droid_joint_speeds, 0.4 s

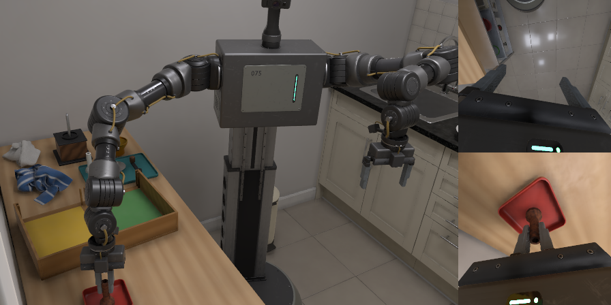R joints 86 49 -121 59 -49 11 110, 596 -551 66, 17 -1 -99, 4 100 0, 18. L joints 113 29 -105 98 -84 20 157, 539 233 326, 0 0 -100, 0 100 0, 110. Torso joints 886. Base. Camera 1534 -404 1010, -86 16 -49, 16 99 5

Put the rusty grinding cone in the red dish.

[-0.01, -0.02, 0.00, -0.04, 0.00, 0.02, -0.01, 0.60, 0.00, -0.01, 0.00, -0.01, 0.00, 0.00, -0.01, 0.00, 0.000, 0.000, 0.000, 0.000]
